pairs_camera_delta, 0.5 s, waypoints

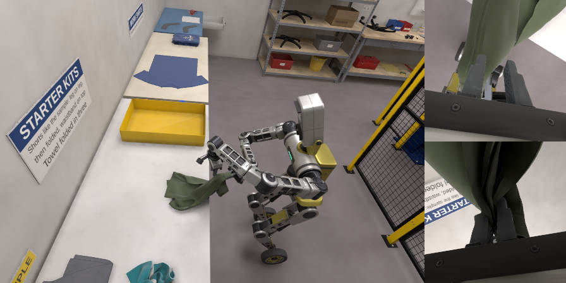R 56 196 1288, -86 23 -45, 48 64 -60, 7. L 8 159 1247, -3 71 71, -30 -68 67, 25. Base. Camera 2010, 11 -72 -68

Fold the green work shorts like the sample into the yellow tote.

R: position x=+0 y=-1 z=-1 rotation rx=+0.0 ry=-0.1 rz=+0.1 grip=-1 | L: position x=+4 y=-12 z=-40 rotation rx=+1.0 ry=-2.7 rz=+0.3 grip=+8 | base forward=+0 left=+0 turn_left=+0.0
